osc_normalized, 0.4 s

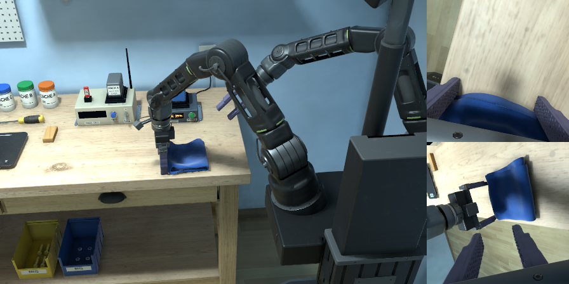R 354 334 212, -6 71 -70, 4 -70 -72, 44. L 359 559 13, 0 3 -100, 100 10 0, 110. Camera -946 477 994, 82 -6 -57, -8 -100 -1

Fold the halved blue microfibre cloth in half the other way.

[-0.011, 0.021, -0.024, -0.006, -0.054, 0.042, 0.15, 0.000, 0.000, 0.000, 0.000, 0.000, 0.000, -1.00]
